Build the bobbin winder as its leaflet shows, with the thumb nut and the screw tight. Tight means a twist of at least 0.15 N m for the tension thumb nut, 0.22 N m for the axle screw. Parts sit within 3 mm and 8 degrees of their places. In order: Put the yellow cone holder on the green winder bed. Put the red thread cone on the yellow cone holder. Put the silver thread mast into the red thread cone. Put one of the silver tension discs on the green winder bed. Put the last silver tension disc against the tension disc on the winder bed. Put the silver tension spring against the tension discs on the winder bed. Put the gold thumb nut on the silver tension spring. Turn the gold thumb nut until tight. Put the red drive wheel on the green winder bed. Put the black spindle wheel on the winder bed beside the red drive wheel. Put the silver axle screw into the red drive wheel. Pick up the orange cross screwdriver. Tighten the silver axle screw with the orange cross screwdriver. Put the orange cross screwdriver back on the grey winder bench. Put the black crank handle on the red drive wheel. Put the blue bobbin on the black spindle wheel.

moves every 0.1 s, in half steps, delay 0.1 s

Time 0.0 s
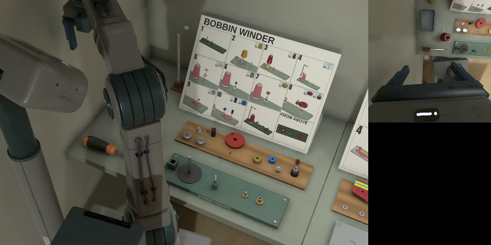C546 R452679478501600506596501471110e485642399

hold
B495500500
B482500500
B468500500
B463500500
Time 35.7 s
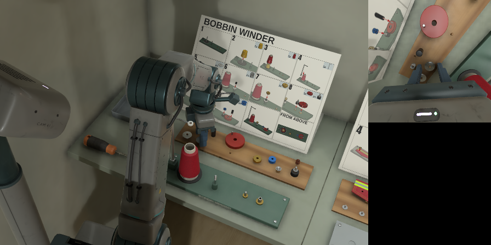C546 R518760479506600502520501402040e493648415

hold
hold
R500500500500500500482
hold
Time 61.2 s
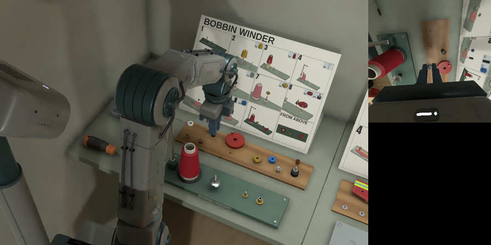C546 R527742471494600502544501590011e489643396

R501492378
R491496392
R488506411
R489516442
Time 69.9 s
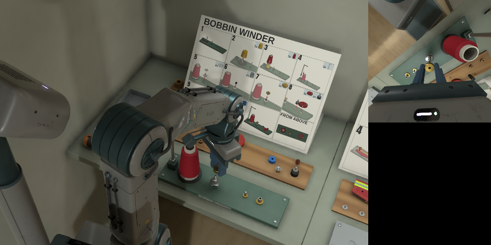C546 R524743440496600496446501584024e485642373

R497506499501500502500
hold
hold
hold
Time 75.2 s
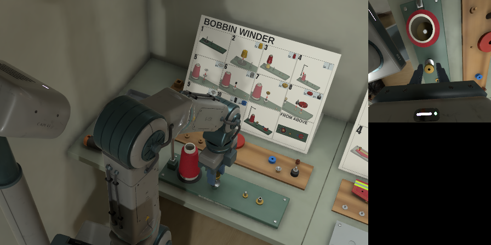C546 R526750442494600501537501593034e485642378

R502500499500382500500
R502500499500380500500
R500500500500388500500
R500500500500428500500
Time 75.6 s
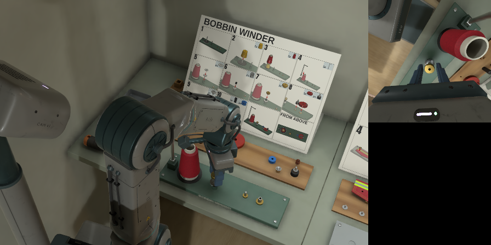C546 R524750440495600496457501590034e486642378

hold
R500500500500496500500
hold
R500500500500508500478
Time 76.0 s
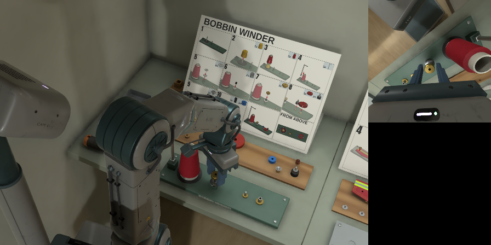C546 R524750440496600496446501584034e486642378

R500500500500548500500
R500500500500590500500
R500500500500614500500
R498498501500618500500
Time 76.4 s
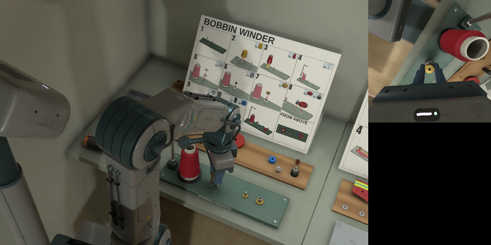C546 R525750441494600498495501600024e486642378

R499500503500618500500
R499500503500618500500
R499500503500618500500
R499500503500618500500
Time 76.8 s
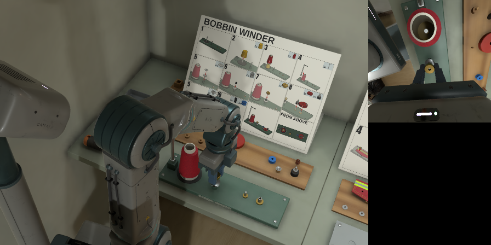C546 R527750441495600503571501571024e485642378

R499500503500618500500
R499500503500620500500
R501500504502620499500
R501500504502618499500
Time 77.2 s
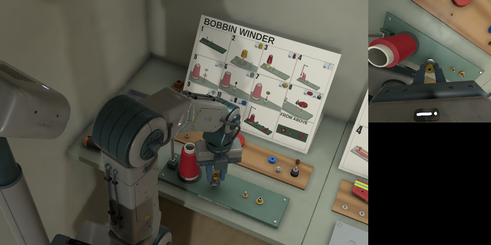C546 R528750440499600506600501494024e484642379

R501500504500618500500
R502500503500618500500
R502500503502618499500
R502500503502612499500
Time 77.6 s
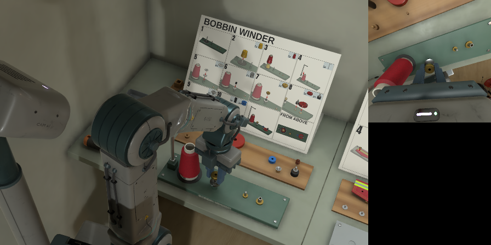C546 R528750438504600504563501422024e484642379

R502500503502572499500
R502500503500530500500
hold
hold
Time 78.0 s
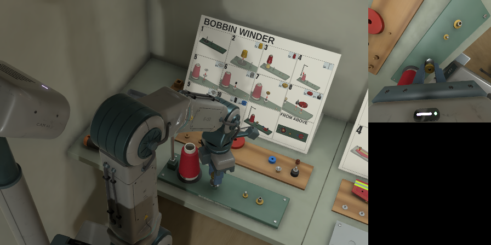C546 R528750437505600503534501406024e484642380

R500500500500500500500
hold
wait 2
R501500502502452499514
R502500503502404499510
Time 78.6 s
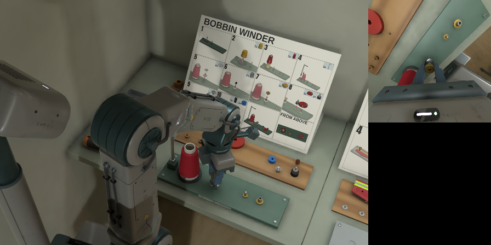C546 R528750437505600504544501410037e484642379

R501500502500382500500
R502500499500382500500
R502500499500382500500
R500500500500380500500
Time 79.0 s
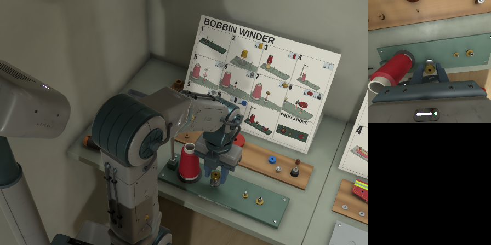C546 R529750439500600506596501472034e484642379

R500500500500380500500
R500500500500382500500
R502500499500382500500
R500500500500382500500
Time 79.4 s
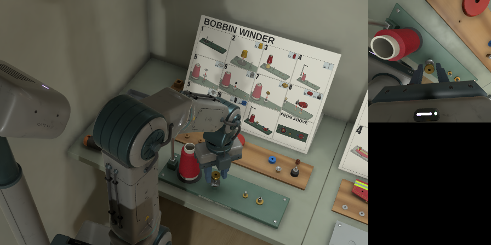C546 R528750441495600504585502553034e485642379

R500500500500382500500
R500500500500382500500
R500500500500382500500
R500500500502382499500
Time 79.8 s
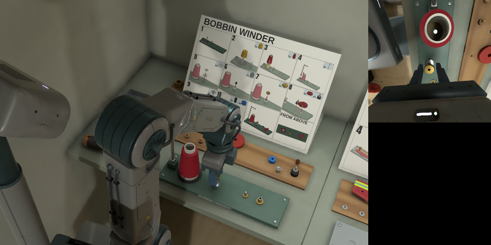C546 R525750441494600499517502599034e486642378

R500500500502382499500
R501500502500388500500
R501500502500428500500
R500500500500470500500
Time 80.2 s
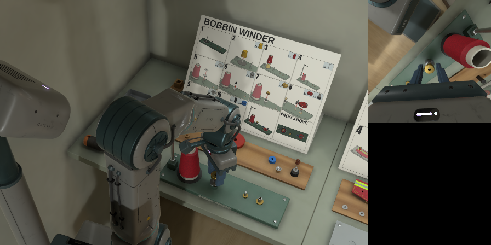C546 R524750440496600496448501585034e486642378

hold
R500500500
R501500502500510500478
R500500500500548500500
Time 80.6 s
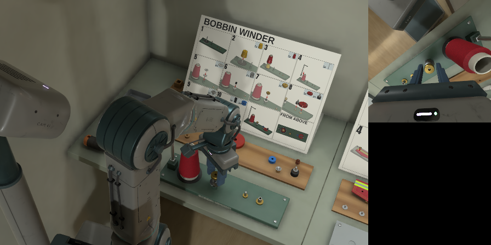C546 R524750440496600496447501585024e486642378

R500500500500590500500
R498500501500614500500
R498500501500618500500
R499500503500618500500
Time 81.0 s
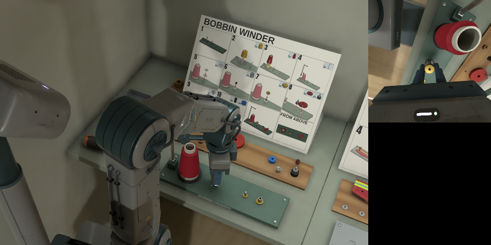C546 R526750441494600500516501599024e486642378

R499500503500620500500
R499500503500620500500
R499500503500618500500
R499500503500618500500
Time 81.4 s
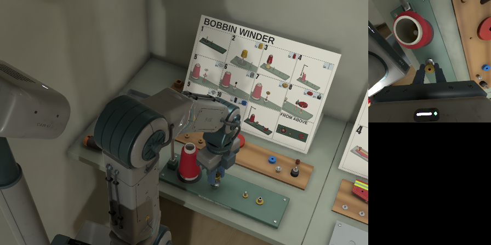C546 R528750441496600504584501554024e485642379

R501500504500620500500
R501500504500620500500
R501500504502618499500
R501500504502618499500
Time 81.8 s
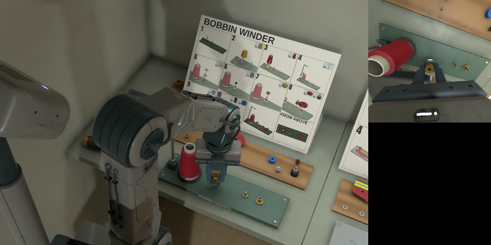C546 R529750439500600505597501474024e485642379

R501500504502620499500
R502500503502620499500
R502500503502612499500
R502500503500572500500
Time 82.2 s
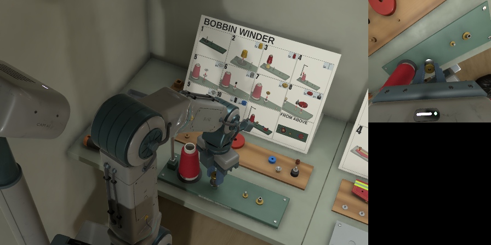C546 R528750437505600503546501411024e484642379

R502500503500530500500
hold
hold
R500500500500500500500
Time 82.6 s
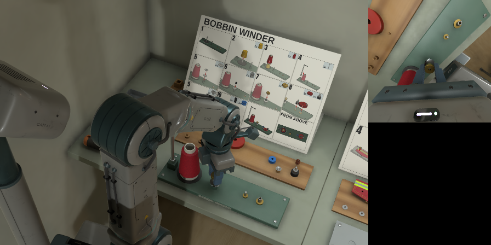C546 R528750437505600503534501406024e484642380

hold
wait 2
R501500502502452499514
R504498502502406499510
R503500501500382500500
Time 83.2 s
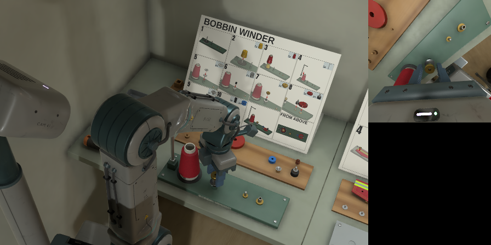C546 R528750438504600505561501421034e484642379

R501500502500382500500
R500500500500380500500
R500500500500380500500
R500500500500382500500
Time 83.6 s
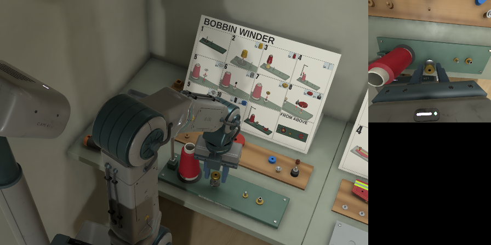C546 R529750440499600506600501493034e485642379

R501500502500382500500
R500498500500382500500
R499498498500382500500
R500500500500382500500
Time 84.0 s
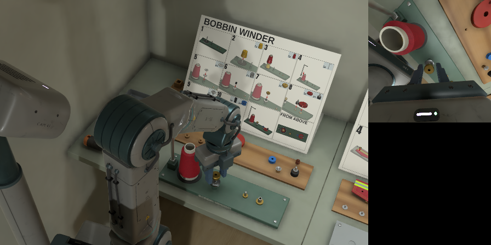C546 R527750441495600503572501570034e485642378

R500500500500382500500
R500500500500382500500
R500500500500382500500
R500500500500380500500
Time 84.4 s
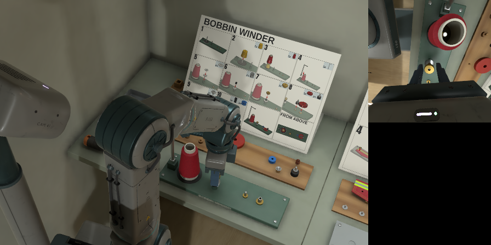C546 R525750441494600498496501600034e486642378

R500500500500388500500
R500500500500428500500
R500500500500472500500
hold
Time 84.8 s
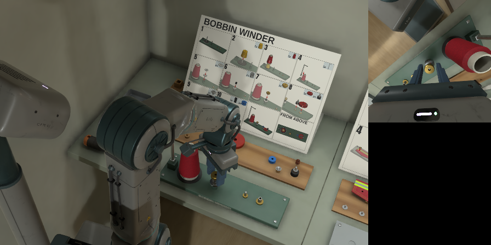C546 R524750440496600495446502584034e486642378

hold
R500500500500546500478
R500502500500594500500
R500500500500618500500
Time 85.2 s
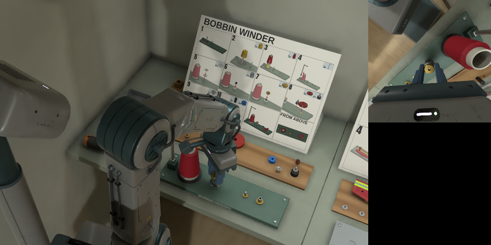C546 R524750441494600497474502597024e486642378

R498500501502618499500
R498500501502618499500
R500500500500618500500
R499500503501618502500
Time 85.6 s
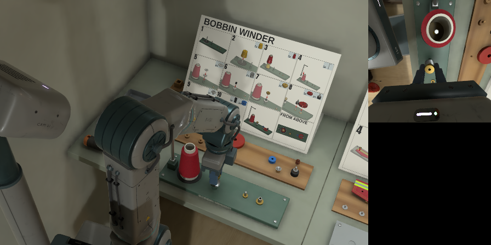C546 R526750441495600502555501584024e485642378

R499500503500618500500
R499500503500620500500
R499500503500620500500
R499500503501618502500
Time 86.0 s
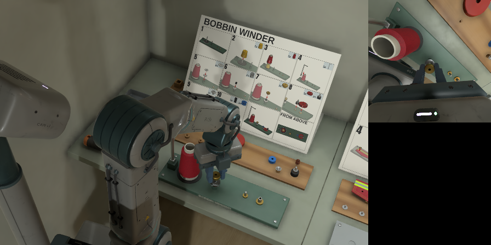C546 R528750440498600505599501515024e485642379

R499500503500618500500
R501500502500618500500
R502500503500618500500
R502500503502620499500
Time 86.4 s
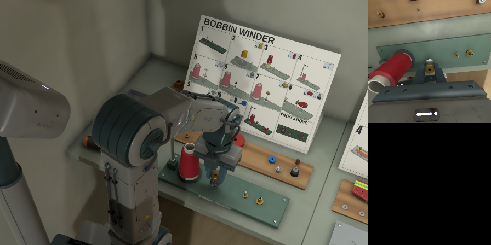C546 R529750438503600505577501437024e484642379

R502500503502612499500
R502500503502572499500
R502500503500528500500
hold
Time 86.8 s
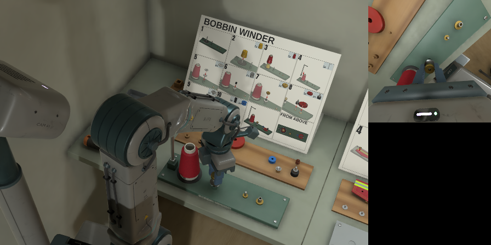C546 R528750437505600503535501406024e484642379

hold
R500500500500500500500
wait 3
R501500502502452499514
R502500503502406499510
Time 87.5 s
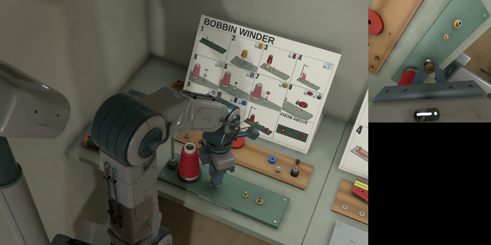C546 R528750437505600503536501407024e484642379

R501500502500382500500
R500500500500382500500
R500500500500382500500
R500500500500382500500
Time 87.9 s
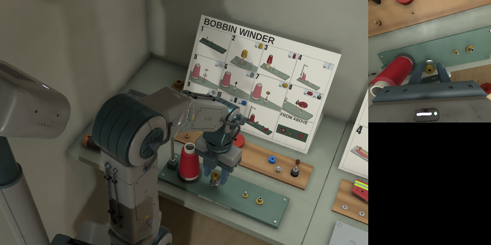C546 R529750439501600506593501462038e485642379

R501500502500380500506
R500500500500382500500
R500500500500382500500
R500500500500382500500
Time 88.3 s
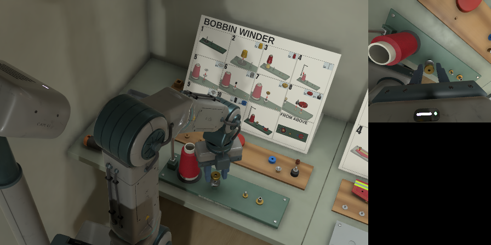C546 R528750441496600505590501544034e485642379

R500500500500380500500
R502500499500382500500
R500500500502382499500
R500500500502382499500
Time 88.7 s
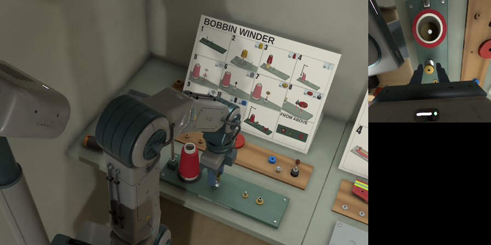C546 R526750442494600500527501596034e486642378

R500500500500382500500
R502500499500390500500
R500500500500428500500
R500500500500470500500
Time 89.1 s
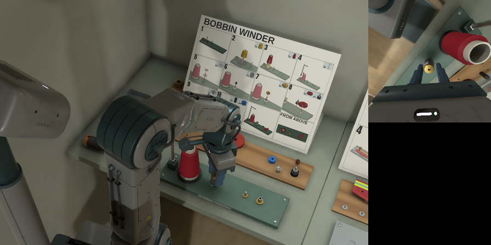C546 R524750440495600496451501587034e486642378

R500500500
hold
R500500500500508500478
R500500500500546500500
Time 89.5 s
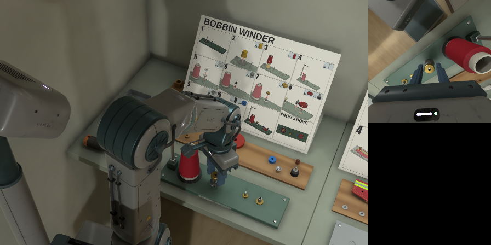C546 R524750440495600496446501584034e486642378

R500500500500590500500
R498500501500614500500
R498500501500618500500
R498500501500618500500
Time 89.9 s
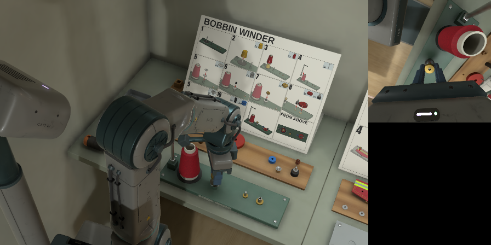C546 R525750441494600499505501600024e486642378

R498500504500620500500
R498500504500620500500
R498500504500618500500
R499500503500618500500
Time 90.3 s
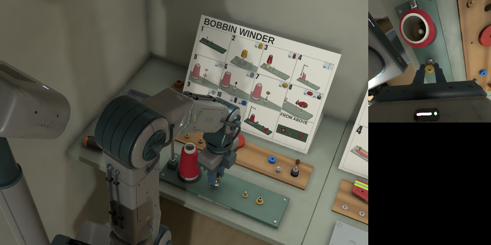C546 R527750441495600504578501563024e485642379

R499500503500618500500
R499500503500620500500
R501500504502620499500
R501500504502618499500
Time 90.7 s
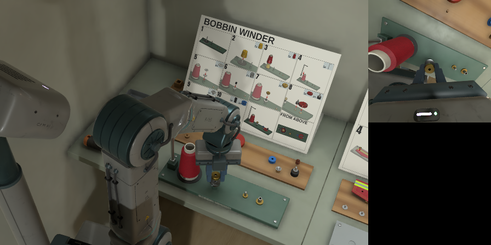C546 R529750439500600505599501484024e485642379

R501500504502618499500
R502500503500618500500
R502500503500612500500
R502500503502572499500
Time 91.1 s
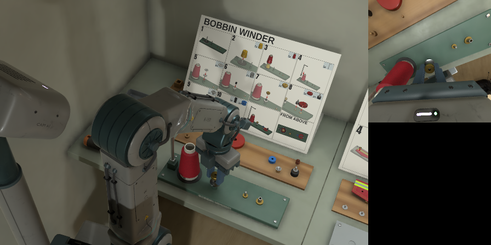C546 R528750437504600504554501416024e484642380

R502500503502530499500
hold
hold
R500500500500500500500
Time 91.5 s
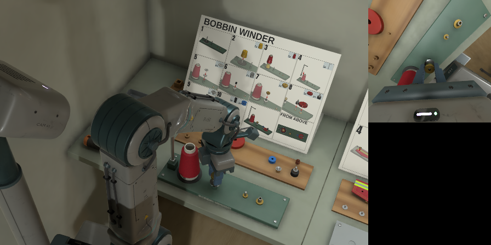C546 R528750437505600503534501406024e484642379

hold
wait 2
R501500502500452500514
R504500502500404500510
R502500503500382500500
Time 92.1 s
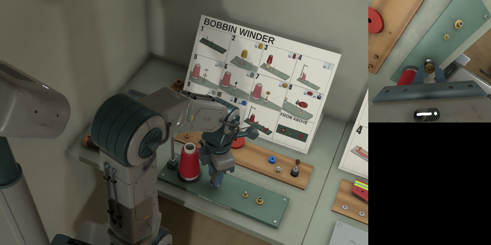C546 R528750437504600504553501415037e484642379

R501500502500382500500
R500500500500382500500
R500500500500382500500
R500500500500382500500
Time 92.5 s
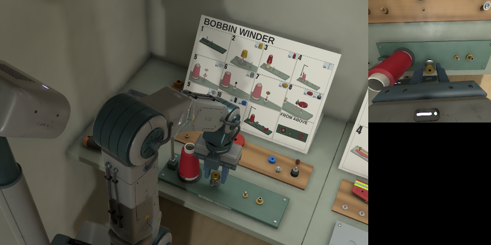C546 R529750440501600506596501472034e485642379

R500500500500382500500
R500500500500380500500
R500498500500380500500
R500498500500382500500
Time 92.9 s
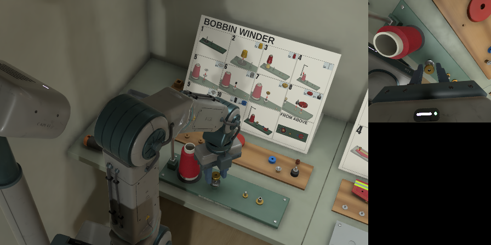C546 R527750441495600504579501562034e485642379

R500500500500382500500
R500500500500382500500
R500500500500382500500
R500500500500382500500
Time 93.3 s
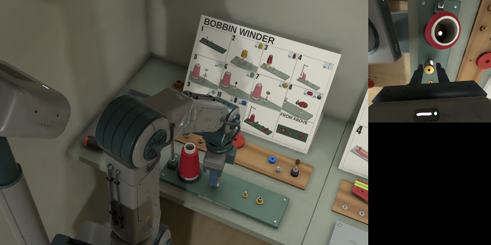C546 R525750442494600500517501599034e486642378

R502500499500388500500
R502500499500428500500
R500500500500472500500
hold
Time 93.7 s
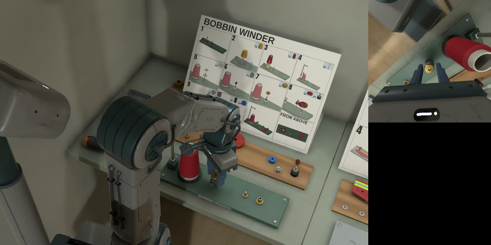C546 R524750440496600496447501584034e486642378

hold
R500500500501546502478
R500500500501592502500
R500500500500618500500
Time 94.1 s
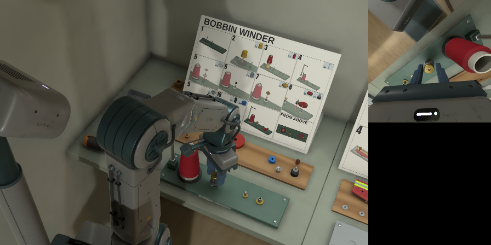C546 R524750441494600497464501593024e486642378

R500500500500620500500
R498500501500618500500
R498500501500618500500
R499500503500618500500
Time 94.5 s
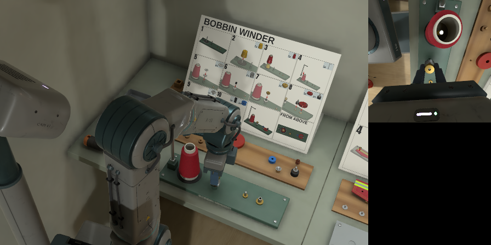C546 R526750441494600502546501589024e485642378

R499500503500618500500
R499500503500618500500
R499500503500620500500
R501500504500620500500
